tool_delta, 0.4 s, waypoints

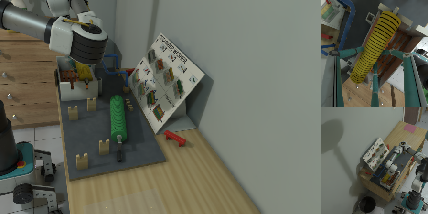R -287 534 1003, 24 97 8, -90 25 -36, 54, tips 0 -44 199, 22 16 198, -23 17 198. Base. Camera 635, 9 57 82, 99 -16 0

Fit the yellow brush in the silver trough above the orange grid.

R499508532500500500485t500519497i498487498m503485497 B500500500
